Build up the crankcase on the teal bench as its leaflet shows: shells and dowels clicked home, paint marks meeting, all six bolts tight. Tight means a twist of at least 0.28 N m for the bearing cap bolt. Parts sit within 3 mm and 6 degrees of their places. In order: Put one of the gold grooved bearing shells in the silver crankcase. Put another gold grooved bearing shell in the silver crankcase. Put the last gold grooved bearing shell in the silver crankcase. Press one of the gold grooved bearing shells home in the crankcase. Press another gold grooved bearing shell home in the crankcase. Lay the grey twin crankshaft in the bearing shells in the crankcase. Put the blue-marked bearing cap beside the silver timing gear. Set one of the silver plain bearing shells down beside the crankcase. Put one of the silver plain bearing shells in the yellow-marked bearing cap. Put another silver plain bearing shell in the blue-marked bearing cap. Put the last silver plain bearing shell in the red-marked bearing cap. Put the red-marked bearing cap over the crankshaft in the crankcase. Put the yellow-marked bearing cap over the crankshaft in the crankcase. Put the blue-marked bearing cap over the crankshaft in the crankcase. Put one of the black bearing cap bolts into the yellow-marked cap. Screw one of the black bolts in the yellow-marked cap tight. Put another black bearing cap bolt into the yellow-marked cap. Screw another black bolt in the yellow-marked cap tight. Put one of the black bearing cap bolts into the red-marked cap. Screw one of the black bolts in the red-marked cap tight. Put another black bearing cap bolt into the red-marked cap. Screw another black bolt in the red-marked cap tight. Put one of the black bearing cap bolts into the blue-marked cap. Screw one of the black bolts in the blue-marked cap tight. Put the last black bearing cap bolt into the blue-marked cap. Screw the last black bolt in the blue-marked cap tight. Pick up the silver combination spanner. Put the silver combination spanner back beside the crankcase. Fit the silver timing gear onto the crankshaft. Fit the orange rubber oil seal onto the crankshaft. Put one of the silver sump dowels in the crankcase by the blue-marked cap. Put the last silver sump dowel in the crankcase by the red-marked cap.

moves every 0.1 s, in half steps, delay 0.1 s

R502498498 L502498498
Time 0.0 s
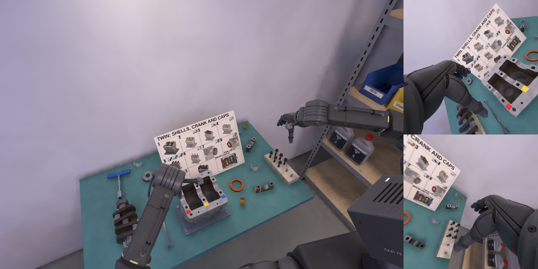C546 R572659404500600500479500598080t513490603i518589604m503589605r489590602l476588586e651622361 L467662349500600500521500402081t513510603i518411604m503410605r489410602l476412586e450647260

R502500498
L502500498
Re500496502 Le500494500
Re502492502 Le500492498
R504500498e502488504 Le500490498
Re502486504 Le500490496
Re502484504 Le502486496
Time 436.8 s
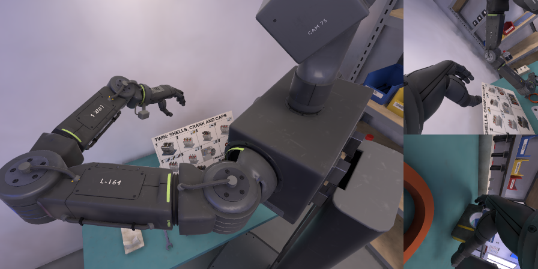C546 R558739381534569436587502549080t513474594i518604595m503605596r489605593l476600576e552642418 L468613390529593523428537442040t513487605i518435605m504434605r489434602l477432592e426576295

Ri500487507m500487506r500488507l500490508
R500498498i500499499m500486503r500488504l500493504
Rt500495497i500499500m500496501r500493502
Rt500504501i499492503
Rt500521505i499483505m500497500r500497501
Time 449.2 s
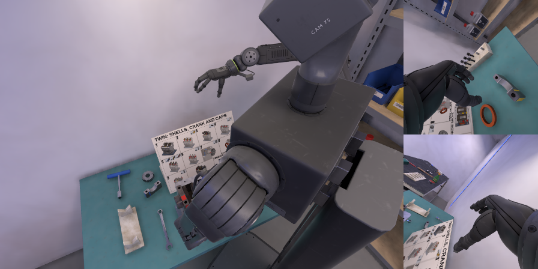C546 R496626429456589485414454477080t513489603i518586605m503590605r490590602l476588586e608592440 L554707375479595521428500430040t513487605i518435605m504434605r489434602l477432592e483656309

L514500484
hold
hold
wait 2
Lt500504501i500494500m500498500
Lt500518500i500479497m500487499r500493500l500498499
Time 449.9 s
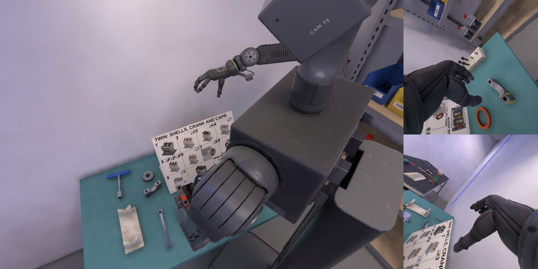C546 R496626429456589485414454477080t513489603i518586605m503590605r490590602l476588586e608592440 L557708373478596519426496432040t513487605i518435605m504434605r489434602l477432592e487657308

Lt498531494i500468492m500473495r500478497l499489498
Lt501535487i500464485m500466490r500467492l498473489
Lt500527485m500471489r501469489l498471484
Li500487492m500483492r501480491l499479484
Lt500505495m500490494r500488493l500489489
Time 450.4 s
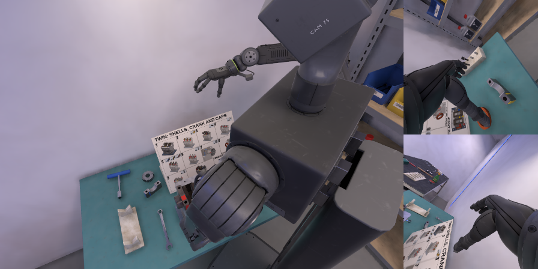C546 R496626429456589485414454477080t513489603i518586605m503590605r490590602l476588586e608592440 L557708373478596519426496432081t513525595i518394593m504399597r489403596l475407582e487657309

Lt500502498r500492495
L500500498t500499501i500503502m500502502r500500501l500498498
L500512498t500497502m500501501r500503503
L500528498t500491506i499506504m500504502
L500550496t500497502i500503502m500502501
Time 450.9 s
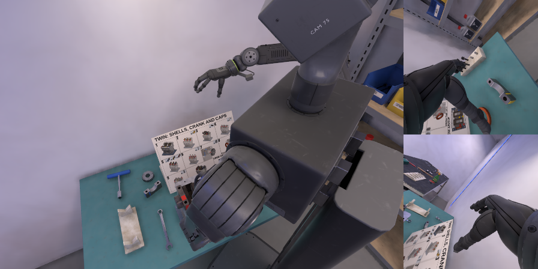C546 R496626429456589485414454477080t513489603i518586605m503590605r490590602l476588586e608592440 L557708373478596519426496432081t512529591i518392592m503392593r490392591l475398574e487657308

L502566496t500495503i500503502m500503501
L502572496t500503498i500500501m500501501
L502568496t500500501i500501501
L500556496t500492505i500506503m500503502
L500542496500500498500t500501500i500500499m500500501
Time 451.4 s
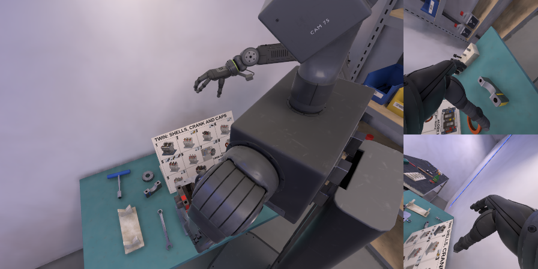C546 R496626429456589485414454477080t513489603i518586605m503590605r490590602l476588586e608592440 L557721373477596519426496432081t512525594i518395594m503395595r490394592l475398574e491658307

L500524496m500499500
L500510498i500496498
hold
hold
hold
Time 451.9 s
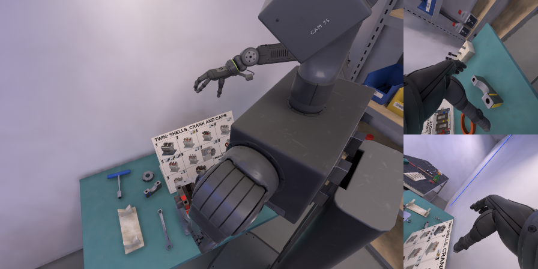C546 R496626429456589485414454477080t513489603i518586605m503590605r490590602l476588586e608592440 L557726373478596519426497432081t512526594i518395594m503394595r490394592l475398574e493658307

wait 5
L500504496
L498508496
L498512496500502500500
L498514496
L498514496
L498514496500502502500
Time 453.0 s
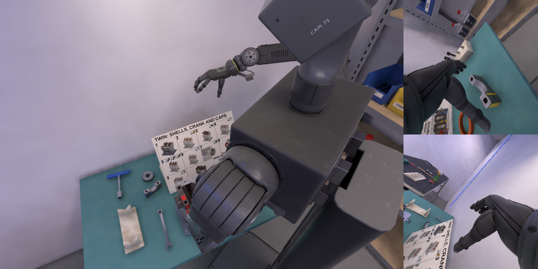C546 R496626429456589485414454477080t513489603i518586605m503590605r490590602l476588586e608592440 L557728372478596519426496433081t512526594i518395594m503394595r490394592l475398574e493658307

L498514496
L498514496
L500514494
L500514494500502500500
L498514496
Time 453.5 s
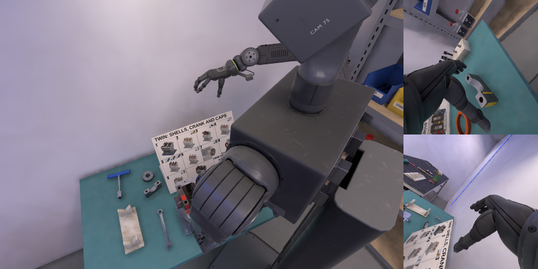C546 R496626429456589485414454477080t513489603i518586605m503590605r490590602l476588586e608592440 L557731372478596519425496434081t512526594i518395594m503394595r490394592l475398574e494658307

L498514496
L500514496
L500514496
L502512498
L500514498
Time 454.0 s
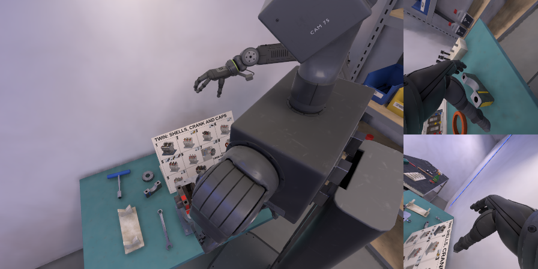C546 R496626429456589485414454477080t513489603i518586605m503590605r490590602l476588586e608592440 L556734372478596519425496434081t512526594i518395594m503394595r490394592l475398574e495658307

L500514498
L500514498
L500512498
hold
hold
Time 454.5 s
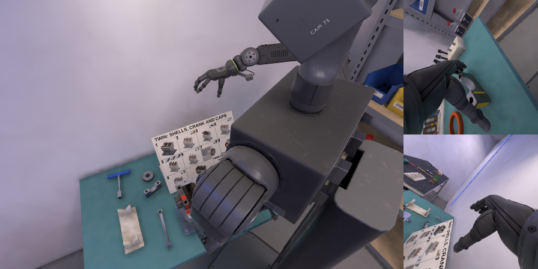C546 R496626429456589485414454477080t513489603i518586605m503590605r490590602l476588586e608592440 L556737372478596519425496434081t512526594i518395594m503394595r490394592l475398574e497659308

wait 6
L498500496t490497501
Lt487488505
Lt489480508
Lt494481507
hold
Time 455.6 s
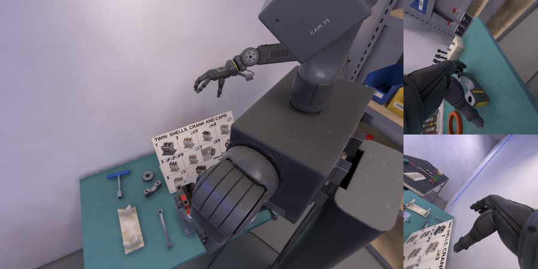C546 R496626429456589485414454477080t513489603i518586605m503590605r490590602l476588586e608592440 L556738371478596519425496434081t501516599i518395594m503394595r490394592l475398574e497659308

Lt495488501
Lt494493499
L502500500t495497498
Lt497504498
Lt498503499
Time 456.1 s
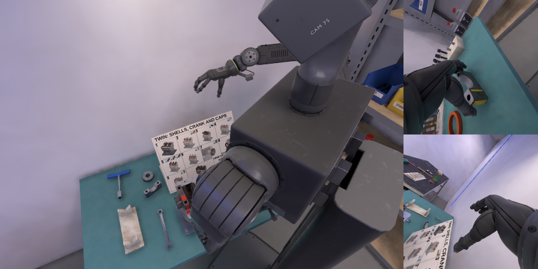C546 R496626429456589485414454477080t513489603i518586605m503590605r490590602l476588586e608592440 L556738371478596519425496434081t494501601i518395594m503394595r490394592l475398574e497659307

hold
Lt503501501
Lt505500502
Lt506499502
Lt503498502
Lt496501499
